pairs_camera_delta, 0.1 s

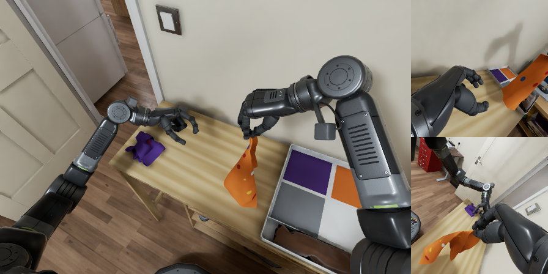R 105 -10 535, -12 54 83, -95 -31 6, 0, tips 15 40 125, 24 50 126, 7 47 126, -10 43 56, -22 41 51. L -55 -6 726, 68 73 5, -66 63 -41, 42, tips 15 -18 124, 24 -75 125, 6 -75 125, -10 -40 66, -21 -39 60. Base. Camera 1613, -5 -58 -81

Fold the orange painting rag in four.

R: position x=+0 y=+1 z=+0 rotation rx=-0.5 ry=-4.0 rz=-6.1 thumb thumb_x=+2 thumb_y=+15 thumb_z=-5 index index_x=-2 index_y=-7 index_z=-2 middle middle_x=-2 middle_y=-7 middle_z=-4 ring ring_x=+0 ring_y=+0 ring_z=+0 little little_x=+1 little_y=-1 little_z=+1 | L: position x=+0 y=+0 z=+0 thumb thumb_x=+0 thumb_y=+1 thumb_z=+0 index index_x=+0 index_y=+0 index_z=+0 middle middle_x=+0 middle_y=+0 middle_z=+0 ring ring_x=+0 ring_y=+0 ring_z=+0 little little_x=+0 little_y=+0 little_z=+0 | base forward=+0 left=+0 turn_left=+0.0
